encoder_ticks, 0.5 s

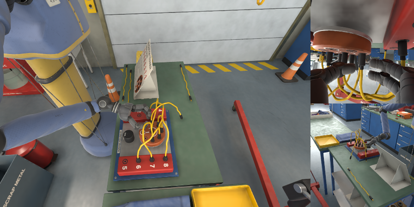R joints 42 59 -109 119 70 -44 -48, 664 -328 126, 94 -3 -35, 2 100 -1, 27, tips 0 -25 159, 15 24 160, -15 24 160. Torso joints 942. Base. Camera 793 -788 808, -13 65 -75, 98 18 -1
2529,2722,809,3407,2839,1550,1505,27,0,-25,159,15,24,160,-15,24,160,942,0,0,2048

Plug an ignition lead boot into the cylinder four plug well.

2662,2825,782,3544,2566,1498,1485,27,0,-25,159,15,24,160,-15,24,161,941,0,0,2048
